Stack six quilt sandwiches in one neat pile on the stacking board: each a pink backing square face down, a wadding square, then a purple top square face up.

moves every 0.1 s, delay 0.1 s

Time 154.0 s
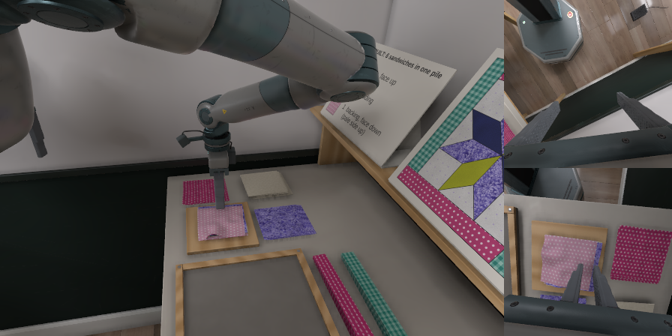C531 R479641436501600498487502599022e540535392 L350605442500600499401501516128e282568401

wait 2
R499503502499500500500
R499507504498500500500
R499510504
R500511503499500499500
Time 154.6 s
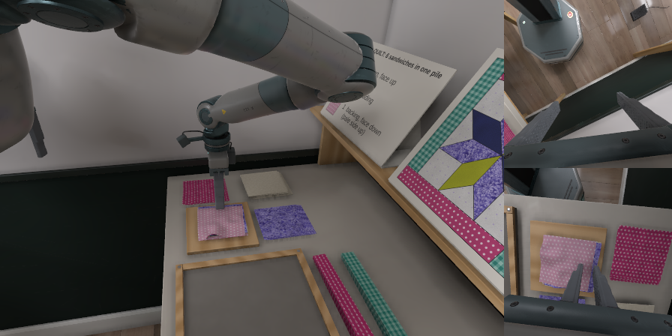C531 R479643437501600496487504599022e539536393 L349605442500600499401501516128e282568401

R500508500
hold
hold
hold
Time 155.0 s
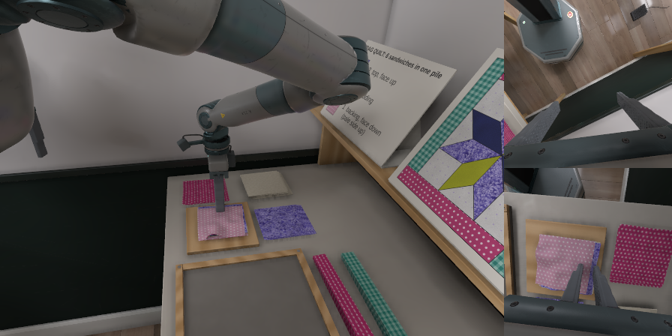C531 R479645437501600496487504599022e537538394 L349605442500600499401501516128e282568401

hold
hold
R500500499
hold
hold
R500500499
hold
R500501499
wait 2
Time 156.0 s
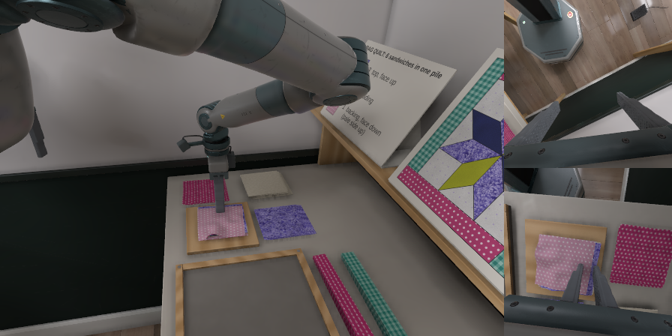C531 R479646437501600496487504599022e537538394 L349605442500600499401501516128e282568401

hold
R500500499
hold
R499501499
hold
hold
R500499499
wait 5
R500500498500500500496
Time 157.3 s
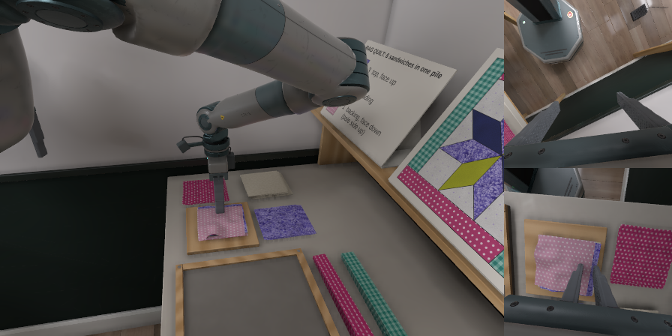C531 R479646437502600496487504599022e537538394 L349605442500600499401501516128e282568401

R500500497500500500493
R500500496500500500495
R501500496500500500492
hold
